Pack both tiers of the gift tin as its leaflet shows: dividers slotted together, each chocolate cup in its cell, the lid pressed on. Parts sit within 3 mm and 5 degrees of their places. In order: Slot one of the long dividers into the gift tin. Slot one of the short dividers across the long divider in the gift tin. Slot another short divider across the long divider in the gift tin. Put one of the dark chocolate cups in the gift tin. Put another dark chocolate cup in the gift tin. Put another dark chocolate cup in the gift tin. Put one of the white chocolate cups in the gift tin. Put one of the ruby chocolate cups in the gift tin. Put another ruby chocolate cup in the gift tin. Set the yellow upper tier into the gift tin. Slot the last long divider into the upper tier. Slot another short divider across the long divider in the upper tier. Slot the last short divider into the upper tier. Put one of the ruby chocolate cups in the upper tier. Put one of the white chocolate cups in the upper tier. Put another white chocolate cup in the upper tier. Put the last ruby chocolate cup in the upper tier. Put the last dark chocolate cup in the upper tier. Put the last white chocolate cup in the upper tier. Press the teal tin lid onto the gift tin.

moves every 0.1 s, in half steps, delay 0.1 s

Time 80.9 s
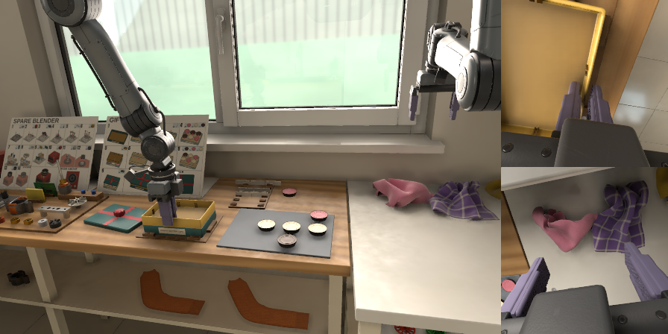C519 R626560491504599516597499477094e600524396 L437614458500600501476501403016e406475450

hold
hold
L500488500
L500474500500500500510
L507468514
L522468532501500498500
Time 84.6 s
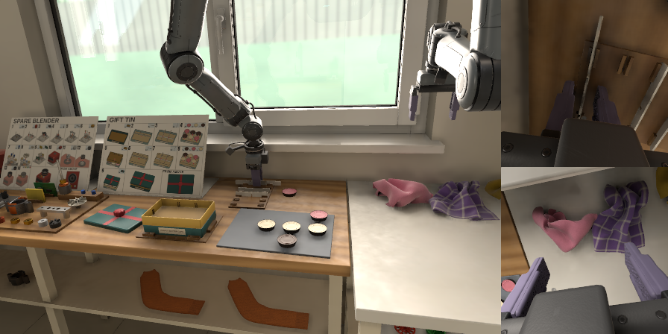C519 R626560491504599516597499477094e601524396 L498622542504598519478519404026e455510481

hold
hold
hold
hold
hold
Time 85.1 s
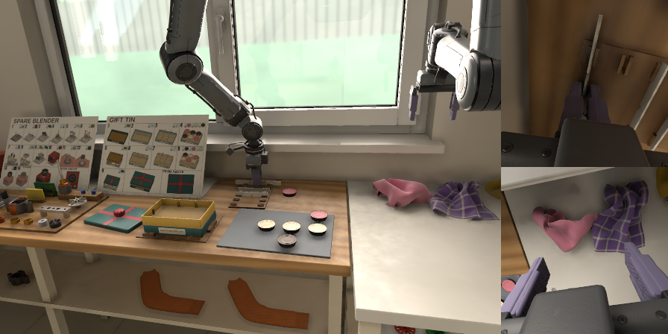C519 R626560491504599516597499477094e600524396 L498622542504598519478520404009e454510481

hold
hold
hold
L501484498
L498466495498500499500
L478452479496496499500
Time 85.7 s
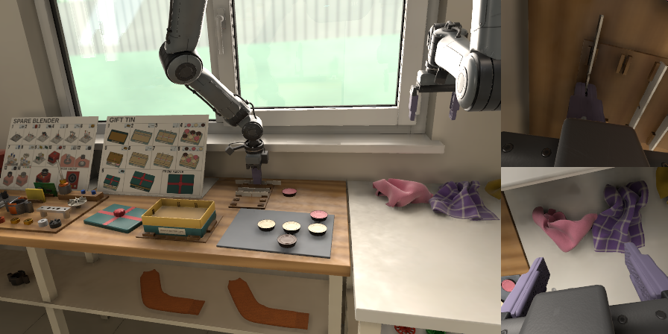C519 R626560491504599516597499477094e600524396 L499621542504598519478520404001e453510480

L459446456496492500500
L440460429493490502500
L430478412492490499500
L422486403492490499500
L422488403492490499500
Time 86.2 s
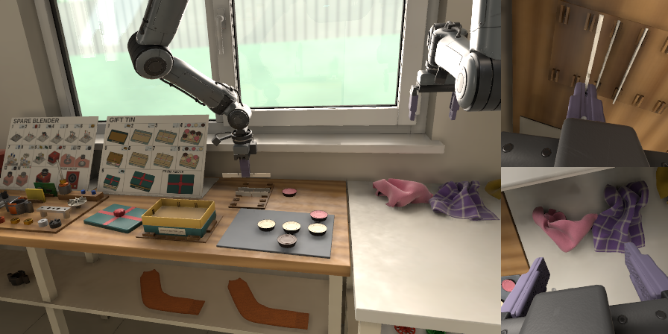C519 R626560491504599516597500477094e600524396 L486610527503599515485515402001e435504471

L424488405491490501500e430448459
L425490406491490501500
L426494404491490501500
L427498402494490500500
L425496406494490500500
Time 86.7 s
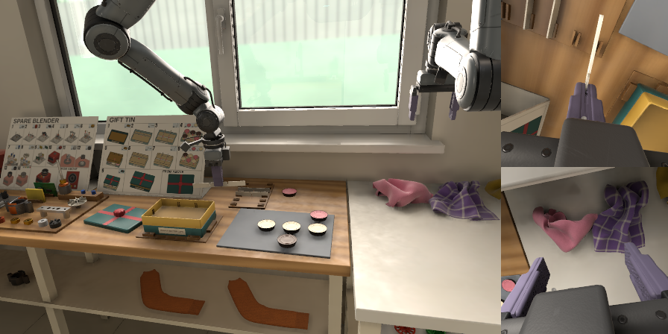C519 R626560491504599516597500477094e600524396 L465607501501600508495508400001e416490459

L423494407491490501500
L425498412493490502500
L433502420495492502500
L452508442496494500500
L471514471
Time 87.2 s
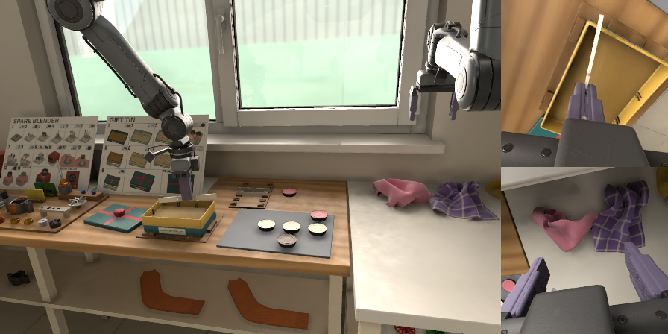C519 R626560491504599516597500477094e600524396 L445606476500600502504502400001e406475453

L489510489498498499500
L497504497
hold
hold
hold
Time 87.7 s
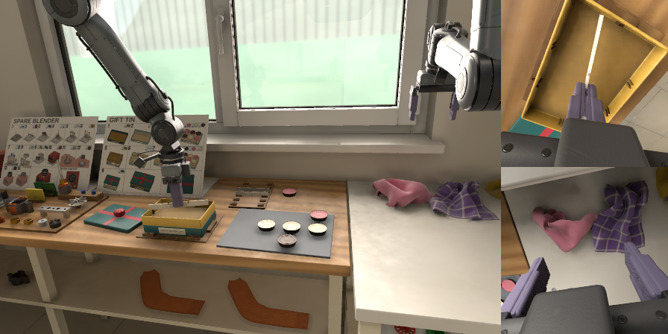C519 R626560491504599516597499477094e600524396 L441608472500600500506500400001e406474452

hold
L500500500502500501500
L500504500
L498506499499502502500
L498506499500516500500
L497504501500532500500
L497502501500538500500
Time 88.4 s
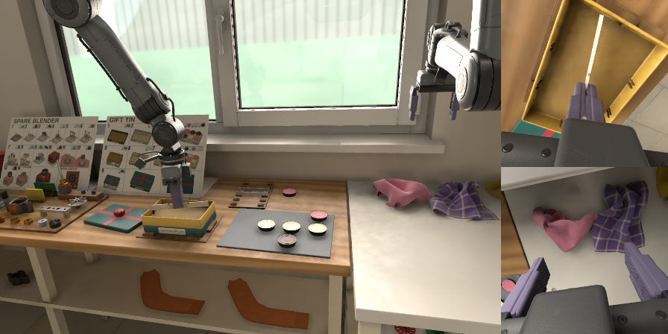C519 R626560491504599516597499477094e600524396 L441609472500600501504501400001e406475452

L499502502500536500500
L500506500500522500500
L500510500
L500510500
L501510498
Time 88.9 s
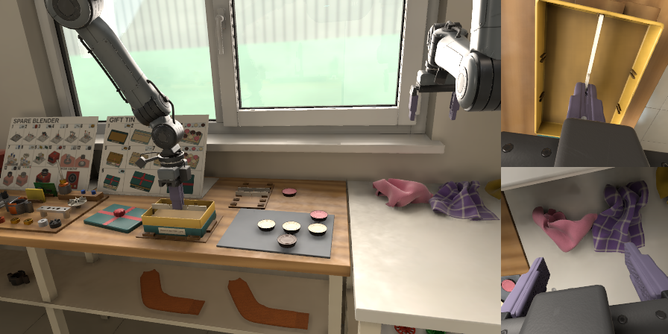C519 R626560491504599516597499477094e601524396 L441611473500600501476501403001e406476452

L500510500
L502510501
L503510499
L499510497
L498508499
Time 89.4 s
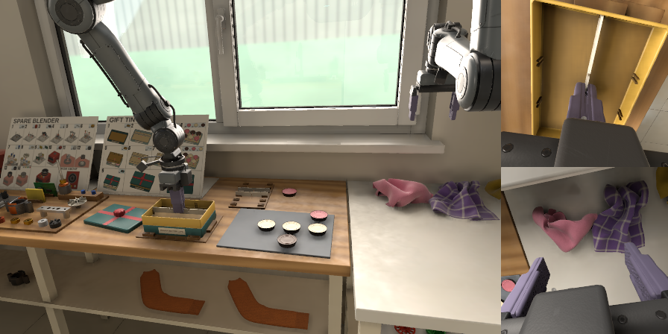C519 R626560491504599516597499477094e601524396 L441613472500600501477501403001e408478452

hold
hold
L500500500500500500514
L500500500500500500511
hold
hold
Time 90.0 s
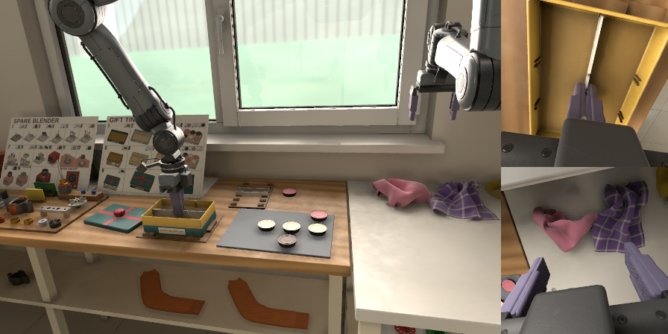C519 R626560491504599516597499477094e600524396 L441615472500600501477501403001e408479451

hold
L500490500
L501474503500500500514
L510468513
L528472528
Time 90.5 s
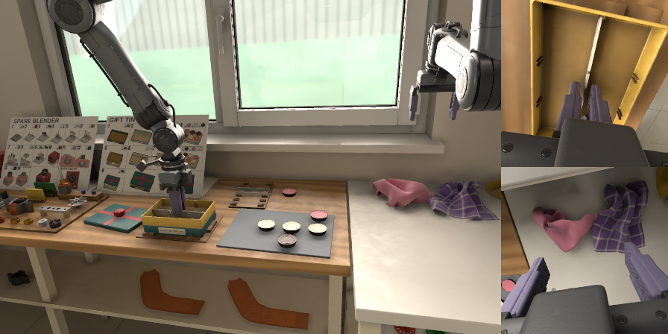C519 R626560491504599516597499477094e600524396 L441612472500600501477501403012e407477452

L553484551
L574496574
L589502589
L597504592
L597506592500498500500
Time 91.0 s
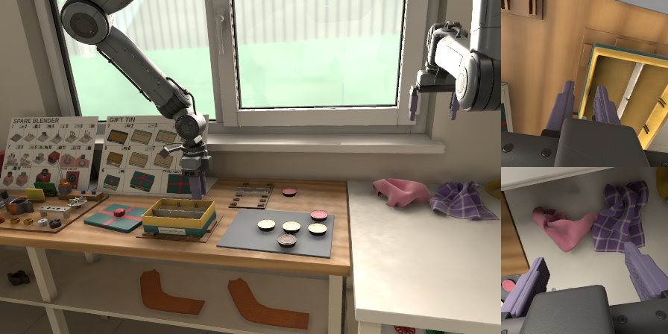C519 R626560491504599516597499477094e601524396 L454608486500600501477501403026e412485456

L594508595
L591514590
L590520583
L571524560
L539528533
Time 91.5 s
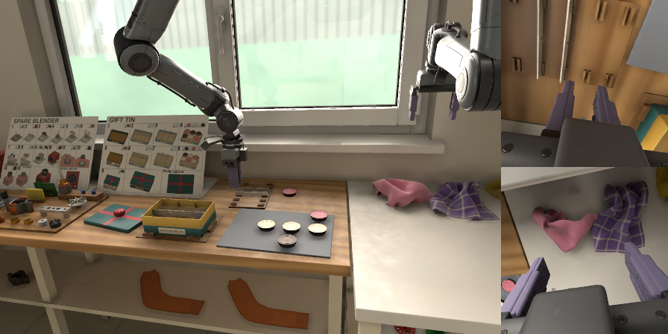C519 R626560491504599516597499477094e601524396 L483612513500600501478501403026e433504469

L513522511
L503510503500498500500
hold
L500500500500500500500
hold
